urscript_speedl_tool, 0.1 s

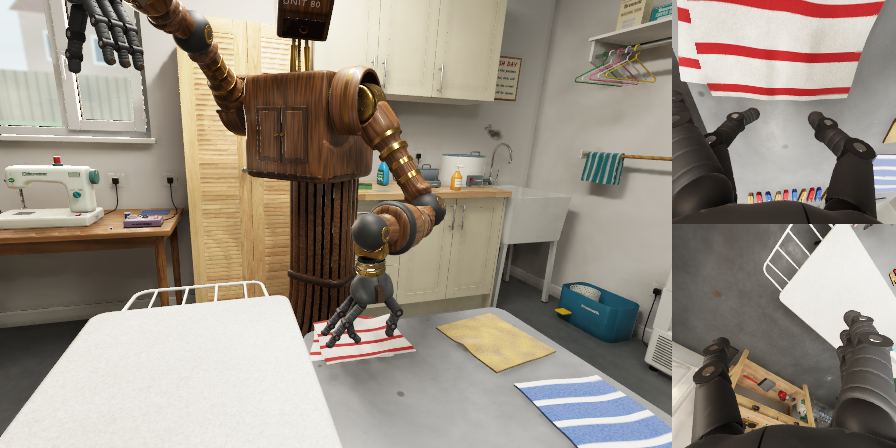R -404 -114 628, 0 100 0, 88 0 -47, 126, tips 0 -75 145, 23 74 147, 0 74 147, -23 74 147. L 95 415 677, 8 100 2, 96 -9 25, 57, tips 0 38 145, 23 -103 129, 0 -36 146, -23 -102 129. Camera 1220, 1 24 97, 100 -3 0

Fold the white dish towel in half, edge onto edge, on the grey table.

speedl(in_tool([0.000, 0.000, 0.000, 0.00, 0.00, 0.00]), a=5) # right
rq_move(0) # right
set_thumb([0.000, 0.000, 0.000]) # right
set_index([0.000, 0.000, 0.000]) # right
set_middle([0.000, 0.000, 0.000]) # right
set_ring([0.000, 0.000, 0.000]) # right
speedl(in_tool([0.005, -0.094, 0.086, -0.09, 0.04, 0.06]), a=5) # left
rq_move(139) # left
set_thumb([0.000, 0.000, 0.000]) # left
set_index([0.000, 0.000, 0.000]) # left
set_middle([0.000, 0.000, 0.000]) # left
set_ring([0.000, 0.000, 0.000]) # left
